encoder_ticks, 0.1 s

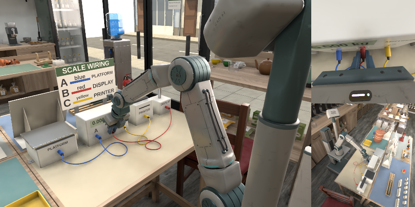R joints 8 22 11 102 -6 26 2, 657 16 50, 50 3 -86, 7 -100 1, 14. Torso joints 334. Base. Camera -177 472 568, 70 -61 -38, -66 -75 0
2137,2293,2174,3212,1975,2348,2072,14,334,0,0,2048

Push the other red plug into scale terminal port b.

2137,2286,2170,3225,1973,2342,2076,0,334,0,0,2048
